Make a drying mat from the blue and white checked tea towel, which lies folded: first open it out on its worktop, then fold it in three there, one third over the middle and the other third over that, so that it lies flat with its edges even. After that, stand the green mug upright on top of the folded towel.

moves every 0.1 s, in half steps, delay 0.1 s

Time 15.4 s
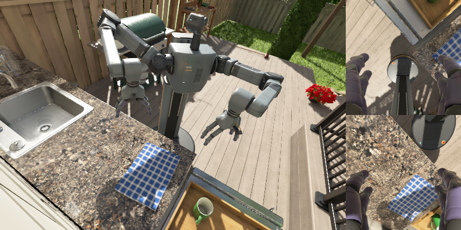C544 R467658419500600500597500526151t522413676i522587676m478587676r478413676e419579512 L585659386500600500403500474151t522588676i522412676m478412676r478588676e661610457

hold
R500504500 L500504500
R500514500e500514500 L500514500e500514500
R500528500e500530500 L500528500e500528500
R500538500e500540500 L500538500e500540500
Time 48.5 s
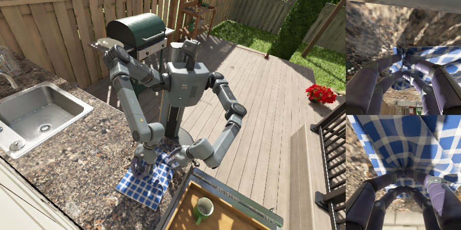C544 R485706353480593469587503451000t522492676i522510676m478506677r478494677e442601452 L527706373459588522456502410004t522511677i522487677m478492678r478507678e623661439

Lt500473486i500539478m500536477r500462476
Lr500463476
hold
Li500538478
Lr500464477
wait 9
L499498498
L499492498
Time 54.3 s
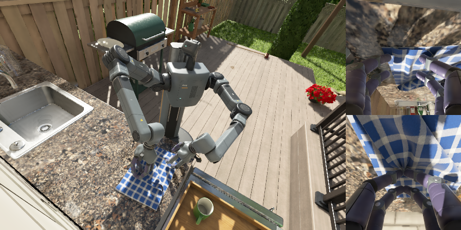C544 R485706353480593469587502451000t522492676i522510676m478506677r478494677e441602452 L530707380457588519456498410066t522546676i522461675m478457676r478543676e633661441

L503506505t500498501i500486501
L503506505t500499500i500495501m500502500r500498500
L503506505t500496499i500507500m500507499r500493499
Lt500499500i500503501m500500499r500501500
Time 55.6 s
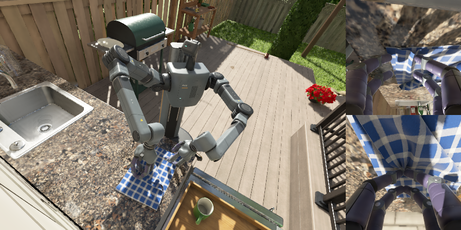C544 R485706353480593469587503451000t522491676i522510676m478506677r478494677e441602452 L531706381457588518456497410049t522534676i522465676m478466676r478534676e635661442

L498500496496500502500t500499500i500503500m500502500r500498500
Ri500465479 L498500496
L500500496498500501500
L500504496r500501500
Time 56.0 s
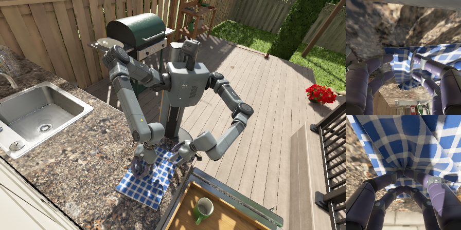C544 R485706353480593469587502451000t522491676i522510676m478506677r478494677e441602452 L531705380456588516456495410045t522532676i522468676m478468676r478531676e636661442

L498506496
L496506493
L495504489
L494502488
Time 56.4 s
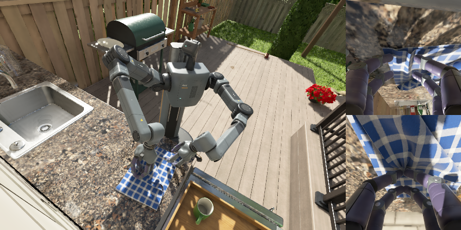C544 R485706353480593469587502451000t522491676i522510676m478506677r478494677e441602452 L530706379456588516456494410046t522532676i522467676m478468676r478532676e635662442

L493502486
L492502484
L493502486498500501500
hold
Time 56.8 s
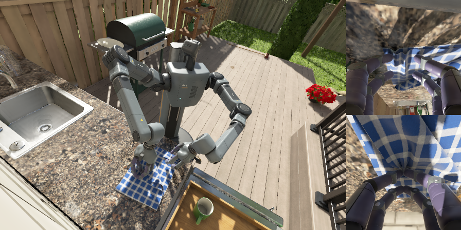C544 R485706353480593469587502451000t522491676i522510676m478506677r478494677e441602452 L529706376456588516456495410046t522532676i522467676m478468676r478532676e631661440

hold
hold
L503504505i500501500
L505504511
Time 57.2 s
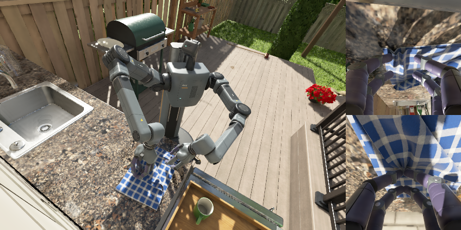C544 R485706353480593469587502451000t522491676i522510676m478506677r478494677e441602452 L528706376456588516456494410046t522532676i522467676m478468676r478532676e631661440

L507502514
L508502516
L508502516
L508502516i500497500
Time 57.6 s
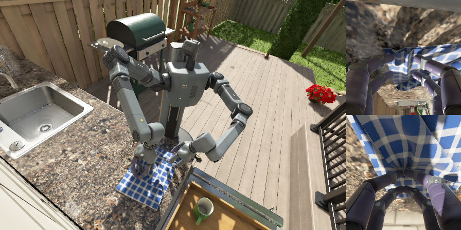C544 R485706353480593469587502451000t522491676i522510676m478506677r478494677e441602452 L530706379456588515456494410043t522532676i522470675m478468676r478532676e634662442

Li500496501
hold
L500498500i500496501
L500498500i500496501
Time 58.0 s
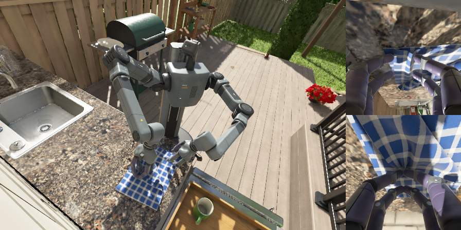C544 R485706353480593469587502451000t522491676i522510676m478506677r478494677e441602452 L531706380456588516456494410044t522532676i522469675m478468676r478532676e637662442

L496498493i500496501
L494500488i500499500
L492500484i500501500
L492500484
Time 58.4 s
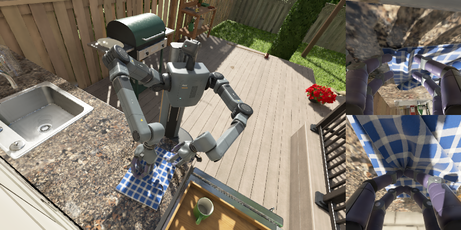C544 R485706353480593469587502451000t522491676i522510676m478506677r478494677e441602452 L530706378456588516456494410048t522532676i522466676m478468676r478532676e634662441

L492500484i500502500
L493500486
L495500491
hold
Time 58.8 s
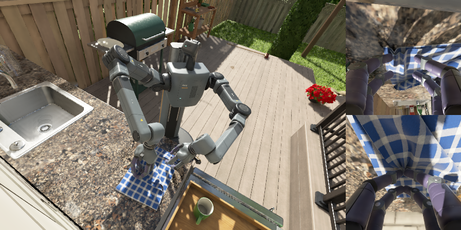C544 R485706353480593469587503451000t522491676i522510676m478506677r478494677e441602452 L528706376456588516456494411046t522532676i522467676m478468676r478532676e631661441

hold
hold
L502500504488500506500
L505498511475500513500t500495500i500505500m500504500r500496500
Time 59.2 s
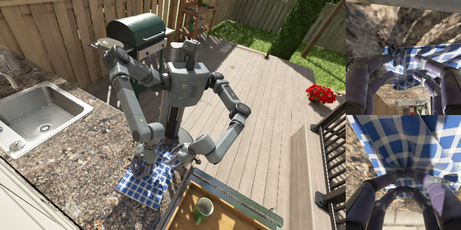C544 R485706353480593469587502451000t522491676i522510676m478506677r478494677e441602452 L528706375455588515456492411046t522532676i522467676m478468676r478532676e631661440

L512498519472500515500t500488500i500512500m500512500r500488500
L513500520475500513500t500488500i500512500m500512500
L510500520486500507500t500499500i500503500m500503500r500497500
L506500517t500493498i500510497m500509497r500490497
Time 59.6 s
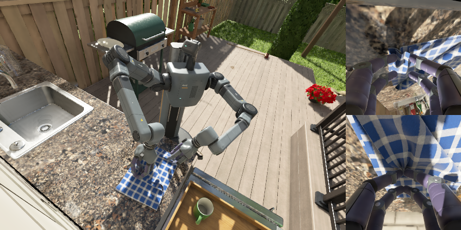C544 R485706353480593469587503451000t522491676i522510676m478506677r478494677e441602452 L531705379447585497458471414024t522521676i522478676m478478676r478522676e647664447

L506502515t500484493i500522491m500522491r500478491
L506502517t500475490i500533485m500532485r500468485
L508502516t500482492m500525488r500475488
L507502514t500490496i500514494m500515494r500485494
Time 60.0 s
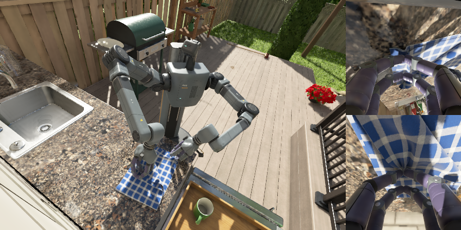C544 R485706353480593469587502451000t522491676i522510676m478506677r478494677e441602452 L532705382447585497458470414000t522508671i522495670m478493670r478507670e650665448

L505502511t500509505i500487506m500489506r500511506
L503500505
L501500502t500508503
hold
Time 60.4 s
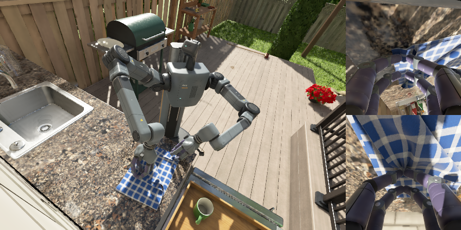C544 R485706353480593469587502451000t522491676i522510676m478506677r478494677e441602452 L533706384447585497458470414012t522516676i522485675m478485675r478515675e652665450

R500500500
hold
hold
Li500499501
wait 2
L498502496509500495500
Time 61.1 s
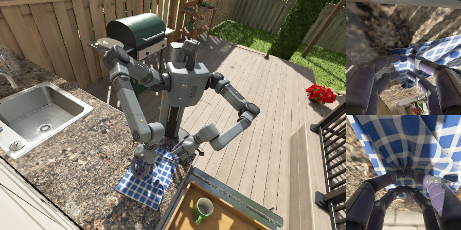C544 R485706353480593469587503451000t522491676i522510676m478506677r478494677e441601452 L533706384447585497458471414016t522518676i522483676m478483676r478517676e652665450

L496504493523500488500
L494508492531500486500
L494508492533500485500t500502500i500496500m500498500r500502500
L496506493525500487500t500510500i500486501m500490500r500510500
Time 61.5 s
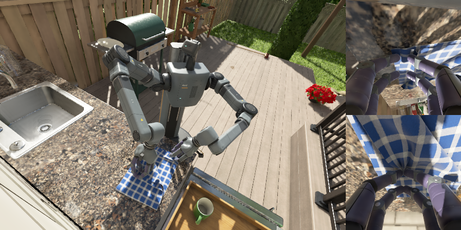C544 R485706353480593469587503451000t522491676i522510676m478506677r478494677e441601452 L532706384452587510456486411015t522518676i522484675m478483676r478517676e644663445

L496506493512500492500t500518500i500474501m500482500r500518500
L497504495t500518500i500473500m500484500r500516500
L497504495t500515500i500477499
L497504495t500509500i500485499
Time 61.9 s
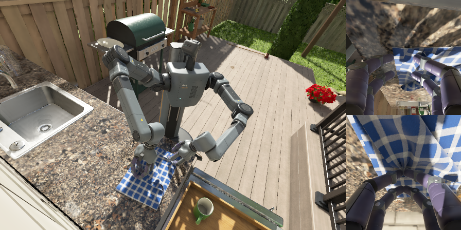C544 R485706353480593469587503451000t522491676i522510676m478506677r478494677e441601452 L532707383458589520456500410056t522536676i522461675m478466676r478534676e635661442

L497504495i500493500
L497504495i500499500
L497504495t500500501i500503501
L496504493t500499501i500506501
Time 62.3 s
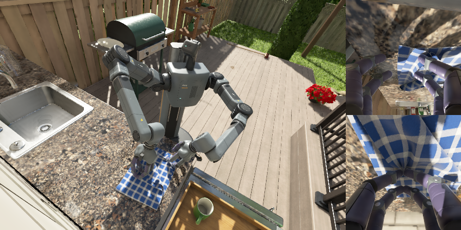C544 R485706353480593469587503451000t522491676i522510676m478506677r478494677e441601452 L531707381458589520456500410071t522541675i522451675m478464676r478536676e634661441

L496504493t500498501i500508501
L496504493i500509501
L498504492t500499500i500509501
L498504492i500509500
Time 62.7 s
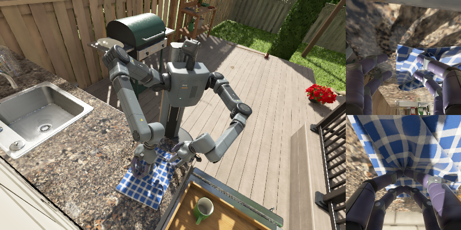C544 R485706353480593469587503451000t522491676i522510676m478506677r478494677e441601452 L531707380458589520456500410063t522538676i522457676m478464676r478536676e633661441

L497506495t500499500i500508500
L498506496i500507500
hold
hold
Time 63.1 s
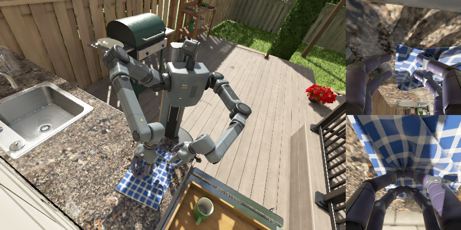C544 R485706353480593469587503451000t522491676i522510676m478506677r478494677e441601452 L530706379458589521456500410055t522537676i522463676m478464676r478536676e632661441

L498484496t500498500i500506499m500502500r500498500
L495464491t500497500m500504500r500496500
L488464477497500504500t500489497i500514496m500515496r500485496
L481478463495500503500t500480495i500525492m500527492r500473492
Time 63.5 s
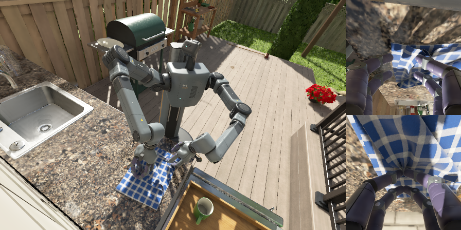C544 R485706353480593469587503451000t522491676i522510676m478506677r478494677e441601452 L530703378458589520456500410048t522535676i522469676m478465676r478535676e631659440

L475492452495500503500t500498500i500502500m500503500r500498500
L475500448495500503500t500507503i500488504m500489504r500511504
L483516462t500510503
L489530479
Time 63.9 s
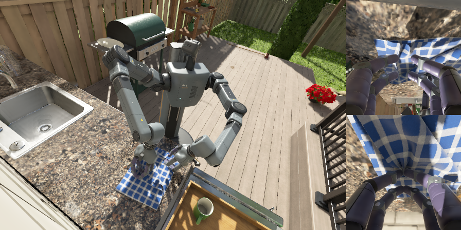C544 R485706353480593469587503451000t522491676i522510676m478506677r478494677e441601452 L525700369456588518456496410032t522528675i522477674m478476674r478525674e620657438

L495530491496498502500m500498500r500502500
L500522496
L502516499
hold
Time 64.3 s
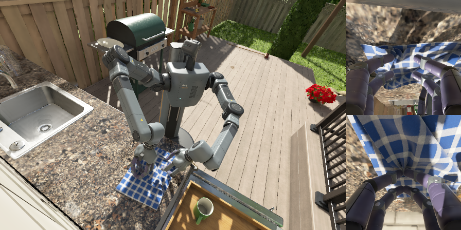C544 R485706353480593469587503451000t522491676i522510676m478506677r478494677e441601452 L523706366456588517456495410043t522532676i522469676m478469676r478531676e618660438

hold
Lt500496500i500503500m500504500r500496500
Lt500495500i500504500m500505500r500495500
Lt500495500i500504500m500505500
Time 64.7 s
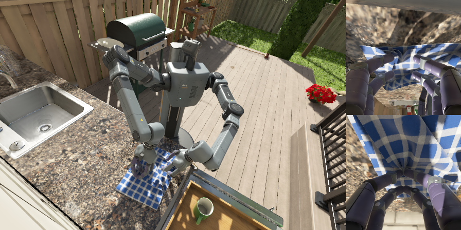C544 R485706353480593469587503451000t522491676i522510676m478506677r478494677e441601452 L523706366456588516456495410039t522529676i522471676m478471676r478530676e618660438

Lt500495500i500504500m500505500r500495500
Lt500495500i500504500m500505500r500496500
Lt500495500i500504500m500505500r500496500
Lt500495500i500504501m500505500r500496500
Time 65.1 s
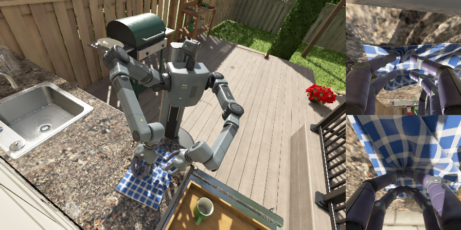C544 R485706353480593469587503451000t522491676i522510676m478506677r478494677e441601452 L523706366456588516456495410028t522523676i522475675m478477676r478524676e618660438

L500502500t500495500i500504501m500505500r500496500
Lt500495500i500504500m500505500r500496500
Lt500495500i500505500m500505500r500496500
Lt500495500i500505500m500505500r500496500
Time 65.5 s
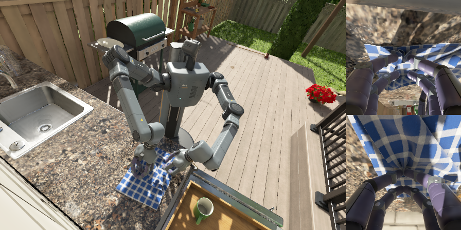C544 R485706353480593469587503451000t522491676i522510676m478506677r478494677e441601452 L524706366456588516456495410016t522515676i522481676m478483676r478519676e618660438

Lt500495500i500504500m500505500r500496500
Lt500495500i500504500m500505500r500495500
Lt500495500i500504500m500505500r500495500
Lt500495500i500504500m500505500r500495500
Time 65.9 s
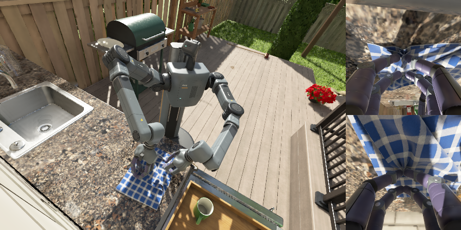C544 R485706353480593469587503451000t522491676i522510676m478506677r478494677e441601452 L524706366456588516456495410006t522510676i522485676m478489676r478513676e618660438

Lt500494500i500505500m500505500r500495500
Lt500494499i500505500m500505500r500495500
Lt500494499i500502500m500505500r500495500
Lt500497499m500506500r500494500
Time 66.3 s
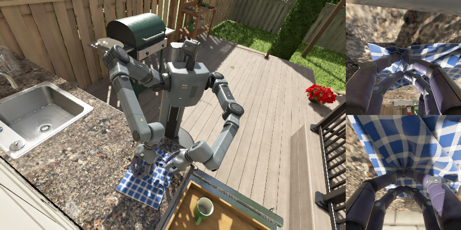C544 R485706353480593469587503451000t522491676i522510676m478506677r478494677e441601452 L524706366456588516456494410002t522506677i522485677m478493677r478510677e618660438

Li500501499m500505499r500493499
Lt500496498i500503499r500496498
Lt500487494i500516494m500517491r500484492
Lt500479489i500528487m500529483r500472484
Lt501473485i500536480m500537476r500464478
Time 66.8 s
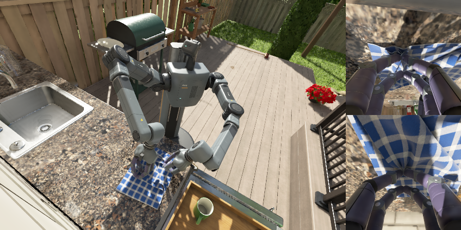C544 R485706353480593469587503451000t522491676i522510676m478506677r478494677e441601452 L523706366456588516456494410000t521505677i522486676m478495677r478508677e618660438

Lm500536477
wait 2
L503504501
hold
L501504502
L501504502
hold
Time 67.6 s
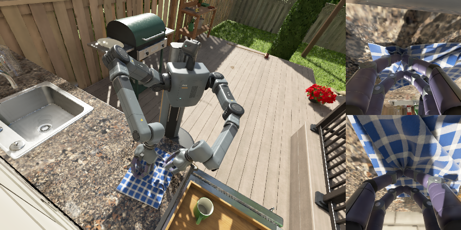C544 R485706353480593469587503451000t522491676i522510676m478506677r478494677e441601452 L524706366456588516456494410000t521505677i522486676m478495677r478508676e618660438

L501504502
hold
L503504501
hold
L501504502
L501504502
hold
L501504502
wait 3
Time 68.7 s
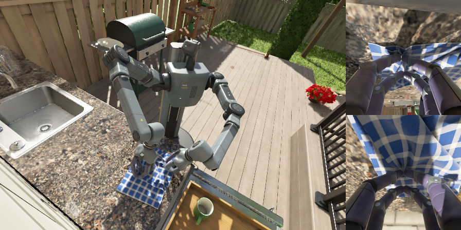C544 R485706353480593469587503451000t522491676i522510676m478506677r478494677e441601452 L524706367456588516456494410000t521505677i522486676m478495677r478508676e619660438

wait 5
R499490498 L503490501
R499478498 L501478502
R500470500 L500472500
R501470502 L501472502
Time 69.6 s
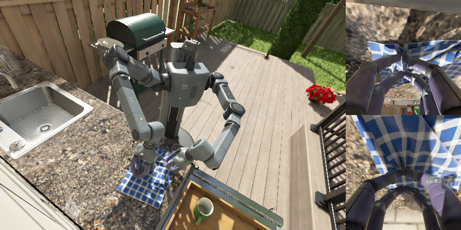C544 R485702353480593469587503451000t522491676i522510676m478506677r478494677e441601453 L524702366455588516456494410000t522505677i522486676m478495677r478508676e619658438

L501482502
R502496499
hold
R500500500
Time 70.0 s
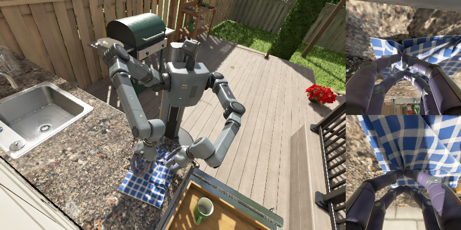C544 R485700352480593469587503451000t522491676i522510676m478506677r478494677e441600454 L524700367455588516456494410000t522505677i522486676m478495677r478508676e619657438

hold
hold
hold
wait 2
R498494505 L501494502499502498500
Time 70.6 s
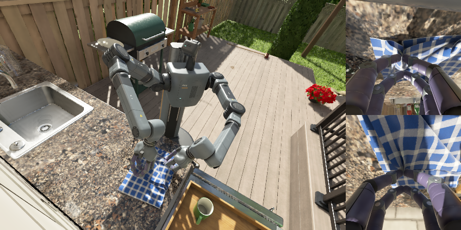C544 R485700353480593469587503451000t522491676i522510676m478506677r478494677e441600454 L524700367455588516456494410000t522505677i522486676m478495677r478508676e619657438

R482472530 L503472510495512494500
R463448555497500499500e444512570 L506448520490522489500
R458438567496502500500e438518581 L505436527488524486500
R458440567496502502500 L503436528488524486500
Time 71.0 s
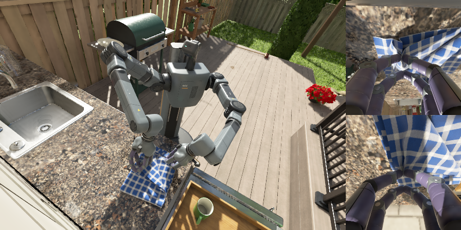C544 R481694358480592468587502451000t522491676i522510676m478506677r478494677e434601462 L525695368461590516448493415000t522505677i522486676m478495677r478508676e618653438

R461444560m500462476 L505442522489524488500
R464446557499502503500e460524570 L509446518492522488500
R464446557 L507448519492522488500
R460446559 L504446521490522489500
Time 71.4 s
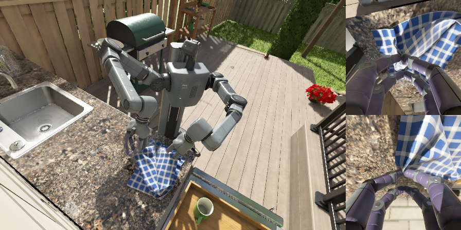C544 R472681372479591465587501451000t522491676i522510676m478506677r478494677e424606480 L527681373472595515433492426000t522505677i522486676m478495677r478508676e616643439

R461444560499502503500 L505444522489524488500
R460440563 L507440523489524488500
R458438567498502501500 L507438523489524488500
R454436569498502501500 L508436525488526486500
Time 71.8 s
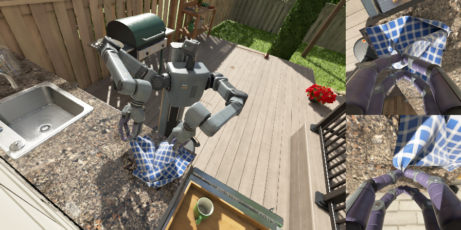C544 R464669385479591463587500450000t522491676i522510676m478506677r478494677e420609498 L528669378483598511420493440000t522504677i522486676m478495677r478508676e614634440

R453434571499502503500 L507434526488528486500
R455434570497502504500 L507434526486528487500
R460434570497502504500e508530581 L507436528485526488500
R465436572496502505500e495552561 L510440529484526490500
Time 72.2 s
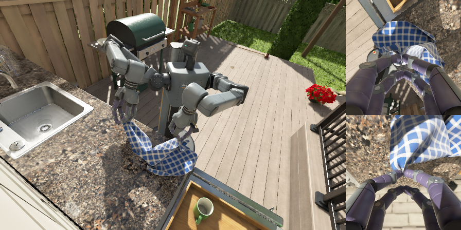C544 R454655400478589460587499450000t522491676i522510676m478506677r478494677e421614519 L530655383495600503409497458000t522504677i522486676m478495677r478508676e612624444

R469436570492500506500e486566548 L510442529482526496500
R473436570490500507500e486568539 L508444529479528499500e540452529
R478432575487502509500e484572526 L510444533476530501500e548448536
R479430581485502510500e496562531 L514440536476530501500
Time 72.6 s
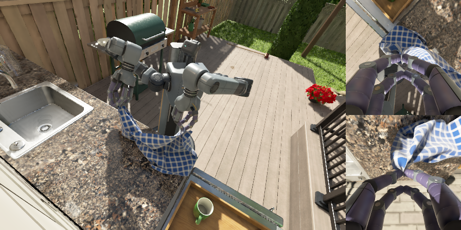C544 R446639417474585453587499450000t522491676i522510676m478506677r478494677e418633532 L532640390498599486402495482000t523504676i522486676m478495677r478508676e620612451

R479430581486502512500e509544543 L514440536474530502500
R479430581488502511500e517532545 L514442536475530504500
R479430581487502509500e508538529 L514440536475530504500
R478430579485502510500e496542505 L513440534474530502500
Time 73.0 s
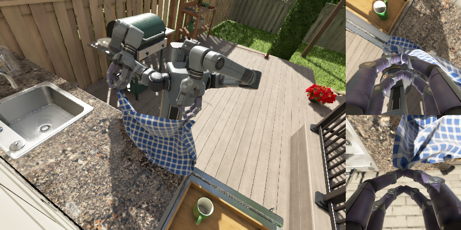C544 R441623435468576444586499450000t522491676i522510676m478506677r478494677e419643541 L535627397491594468400492506000t522504676i522486676m478495677r478508676e632607457

R477430577485502510500e498532505 L512442532474530502500
R475430578485500510500e509522518 L510444533477530503500
R479430581485500510500e514514522 L513442534477530503500t500475485
R480430580485502510500 L516440535474530502500
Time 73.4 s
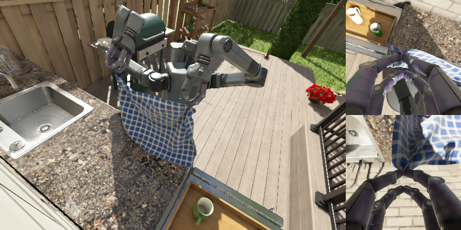C544 R436610449463567436587499450000t522491676i522510676m478506677r478494677e420649542 L536615403481587455404494528000t522504676i522486676m478495677r478508676e639606462

R478432579485502510500 L516442535474532502500
R482442566487502509500 L512454528479526502500
R491470534 L506476512489514501500
L500494500
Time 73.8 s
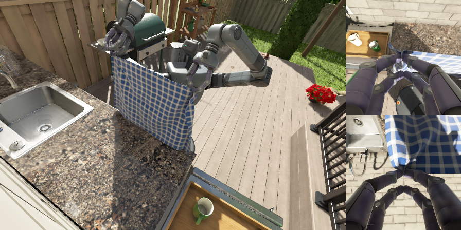C544 R432594467459556428586499450000t522491676i522510676m478506677r478494677e423650548 L539602411468576444413500550000t522504676i522486676m478495677r478508676e649607467

hold
R498500496500500500500
R499498503 L503500501
hold
